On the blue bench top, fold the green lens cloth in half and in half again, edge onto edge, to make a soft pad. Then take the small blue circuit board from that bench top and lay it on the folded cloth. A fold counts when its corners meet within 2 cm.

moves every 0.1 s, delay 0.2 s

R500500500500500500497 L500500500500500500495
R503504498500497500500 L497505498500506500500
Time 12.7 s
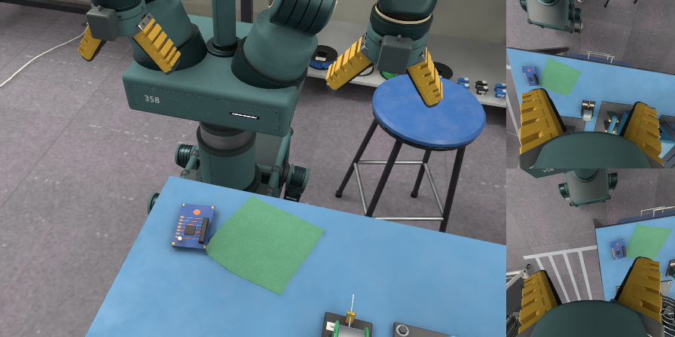C547 R457598395500600500597500474087e418521465 L545595373500600500597500474087e557521453

R507511494500491500494 L493514494500516500489
R511516491500487500500 L490521491500524500500
R512518490500485500496 L489522491500526500493
R512518491500485500500 L488521492500525500500
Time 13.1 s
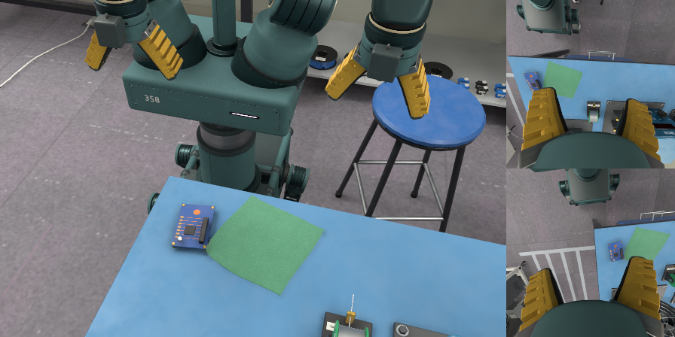C547 R458601394500600500598500483082e419521463 L543599372500600500592500460077e557521451

R512518491500485500496 L488520492500525500494
R512518490500485500500 L489521491500525500500
R513519490500484500496 L489522491500525500493
R513518491499484500500 L489521492500525500500
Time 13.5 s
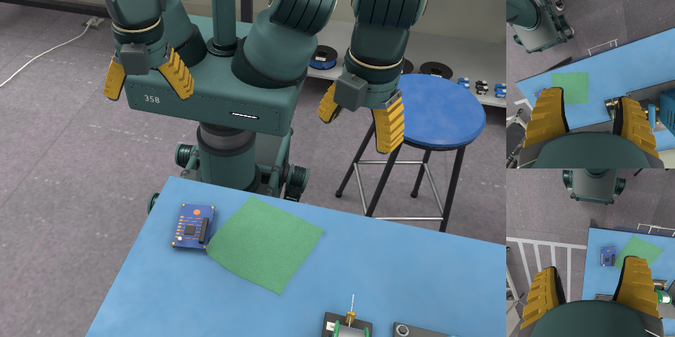C547 R464609390500600500600500505075e421523454 L538608368500600500570500429066e556522443

R512517491499485500495 L489521492499525500493
R512518491500485499500 L489521492499525500500
R512519490500485500496 L489521491500525500493
R512518490500485500500 L489521491500525500500
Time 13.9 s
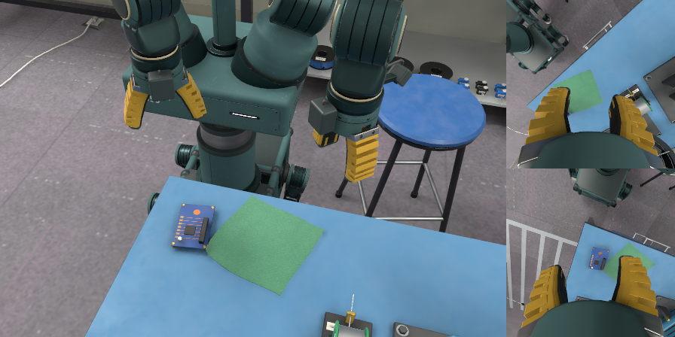C547 R469617386500600500596500527068e424526446 L533617365500600500540500408055e554524435

R513517491500485500495 L489521492500525501493
R512518491500484500500 L489521492500525501500
R512519491500484500496 L489521491500525500493
R512519490500485499500 L490520492499525500500
